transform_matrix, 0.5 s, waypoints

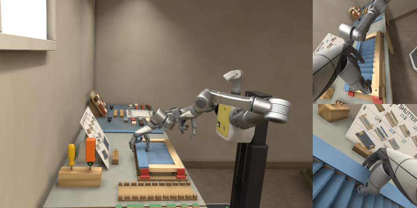R 707 207 905, 0 3 -100, 100 -1 0, 64, tips 12 10 134, 26 91 136, 7 90 135, -11 44 68. L 475 389 1060, -1 0 -100, -49 87 0, 37, tips 13 -14 127, 16 -88 128, 7 -47 80, -11 -43 72. Base. Camera 845 1733 1475, -14 -97 -18, -99 13 6
right matrix: 0.012 1.000 0.000 0.707 1.000 -0.012 0.029 0.207 0.029 0.000 -1.000 0.905; gripper: 0.064; thumb: 0.012 0.010 0.134; index: 0.026 0.091 0.136; middle: 0.007 0.090 0.135; ring: -0.011 0.044 0.068
left matrix: -0.869 -0.495 -0.006 0.475 -0.495 0.869 -0.001 0.389 0.006 0.003 -1.000 1.060; gripper: 0.037; thumb: 0.013 -0.014 0.127; index: 0.016 -0.088 0.128; middle: 0.007 -0.047 0.080; ring: -0.011 -0.043 0.072
base: 0.000 0.000 0.000

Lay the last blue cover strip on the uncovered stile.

right matrix: 0.021 1.000 0.001 0.707 0.999 -0.021 0.030 0.209 0.030 0.001 -1.000 0.911; index: 0.025 0.091 0.136; middle: 0.007 0.091 0.135; ring: -0.011 0.044 0.071
left matrix: -0.874 -0.486 -0.003 0.477 -0.486 0.874 -0.002 0.383 0.003 -0.001 -1.000 1.058; gripper: 0.038; index: 0.016 -0.088 0.130; ring: -0.011 -0.044 0.072
